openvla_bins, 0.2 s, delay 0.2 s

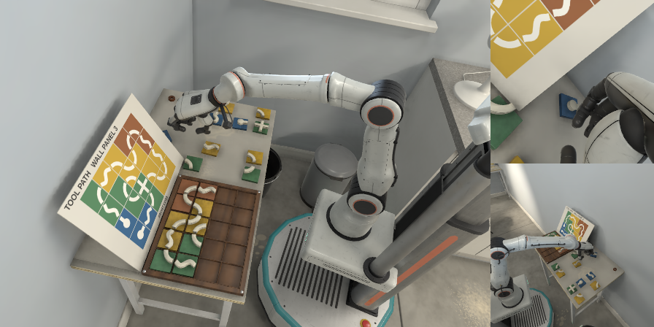R -195 -115 1194, -15 45 88, -99 -11 -11, 17, tips 24 39 154, 25 94 156, 9 62 106, -14 57 94, -31 55 84. Base. Camera 930, 11 -63 -77

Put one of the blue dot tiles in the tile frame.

98 129 132 133 118 118 32 128 128 128 128 128 128 128 128 128 128 128 128 128 128 128 128 128 128
